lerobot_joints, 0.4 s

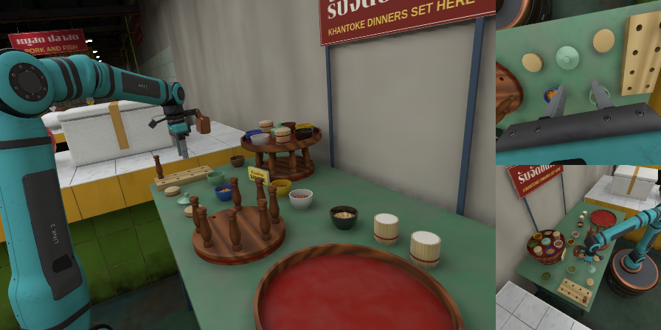R joints -44 3 101 0 76 44, 509 427 181, 0 -1 -100, 0 100 -1, 46. Base. Camera 233 -664 465, 42 85 -31, 87 -48 -13
{"j1.pos": -43.8, "j2.pos": 2.6, "j3.pos": 101.0, "j4.pos": -0.4, "j5.pos": 76.3, "j6.pos": 44.1, "grip.pos": 41, "forward.pos": 0.0, "left.pos": 0.0, "turn_left.pos": 0.0}

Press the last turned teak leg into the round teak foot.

{"j1.pos": -53.4, "j2.pos": 10.3, "j3.pos": 92.4, "j4.pos": 0.1, "j5.pos": 76.9, "j6.pos": 53.6, "grip.pos": 41, "forward.pos": 0.0, "left.pos": -0.1, "turn_left.pos": 0.0}
